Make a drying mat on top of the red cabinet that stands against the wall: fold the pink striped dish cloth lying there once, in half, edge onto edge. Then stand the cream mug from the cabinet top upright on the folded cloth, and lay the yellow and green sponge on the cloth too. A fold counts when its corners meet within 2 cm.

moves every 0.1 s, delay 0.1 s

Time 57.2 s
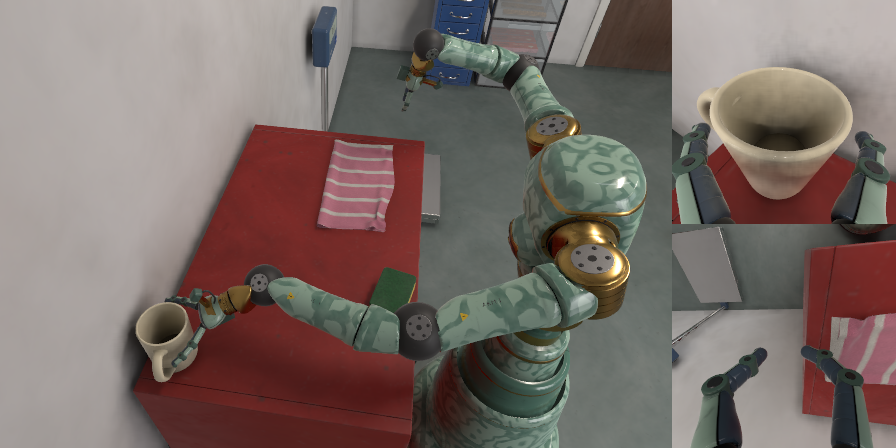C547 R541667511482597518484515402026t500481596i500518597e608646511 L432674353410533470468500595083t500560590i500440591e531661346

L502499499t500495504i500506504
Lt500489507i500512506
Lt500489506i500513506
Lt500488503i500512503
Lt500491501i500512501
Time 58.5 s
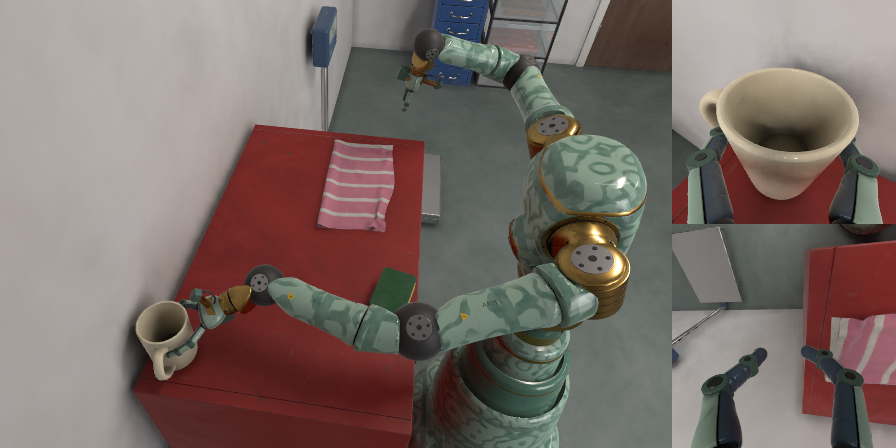C547 R541667511482597518484515402026t500481596i500518597e608646511 L432674353411533470468500595070t500542598i500460597e531661346

L509468499
L512464500
L514460500e501485489
L514460500e500483491
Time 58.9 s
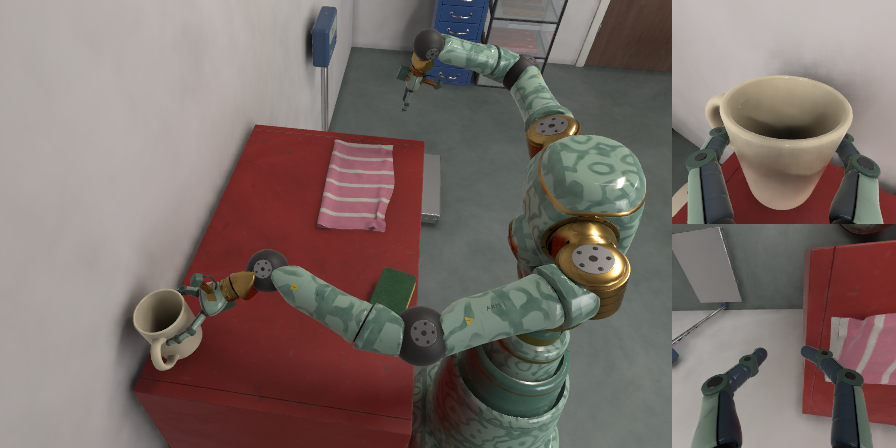C547 R541667511482597518484515402026t500481596i500518597e608646511 L434662353410533470468500595070t500541597i500460597e531658342

L513464500e500485494
L511471500
L507482500
L504493499
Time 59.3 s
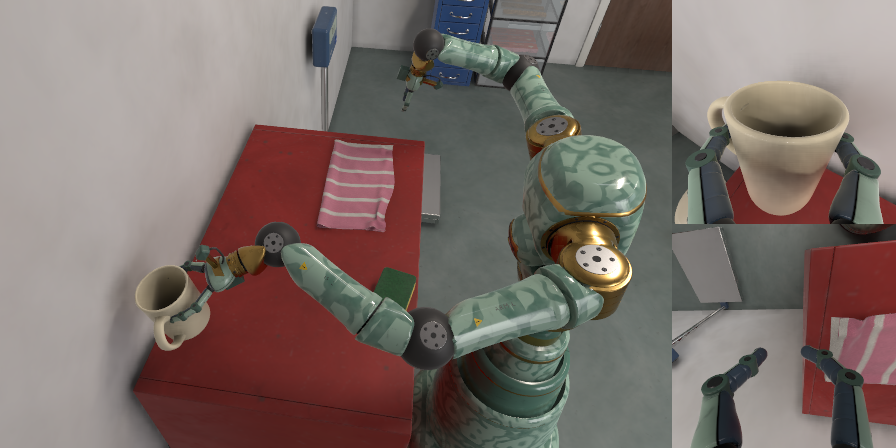C547 R541667511482597518484515402026t500481596i500518597e608647511 L440647353410533470468500595070t500541597i500460597e532651338

hold
hold
hold
hold
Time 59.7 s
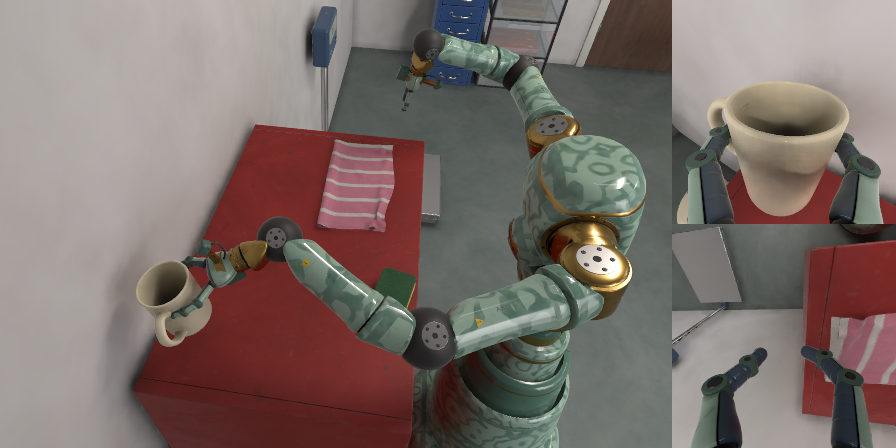C547 R541667511482597518484515402026t500481596i500518597e608647511 L440646353410533470468500595070t500541597i500460597e532651337

hold
hold
L502499500
hold
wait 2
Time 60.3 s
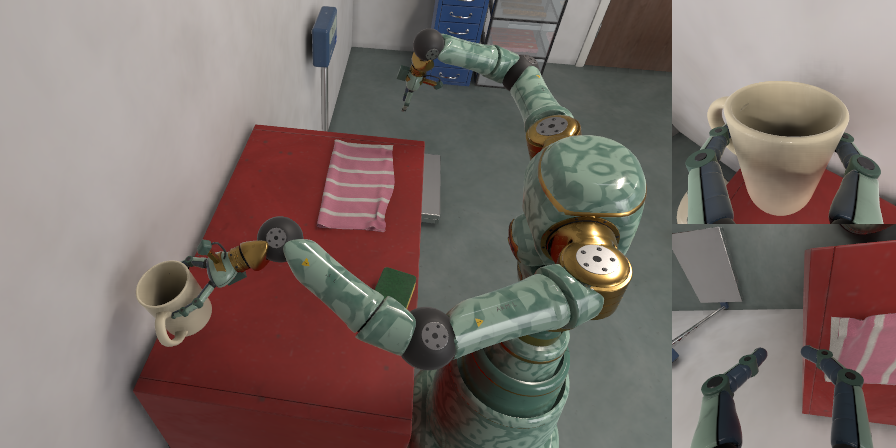C547 R541667511482597518484515402026t500481596i500518597e608647511 L440647353410533470468500595070t500541597i500460597e532651337

R501497499 L502497499
R501492499e497494500 L502491499e498503510
R502484499e498487500 L502483499e499501515
R502477499e497483499 L502477499e499494517
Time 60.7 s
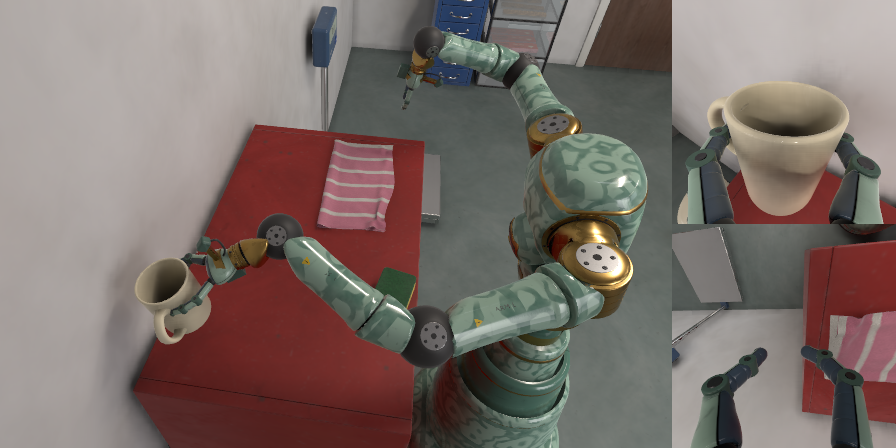C547 R541663511482597518484515402026t500481596i500518597e608644511 L440643353410533470468500595070t500541597i500460597e532652340

R502473499e493485499 L502472499e499489518
R501475500e493486499 L502475500500500501500e499487517
R501477500e495484499 L502477500e500484514
R501477499e496482499 L502476499e500481513
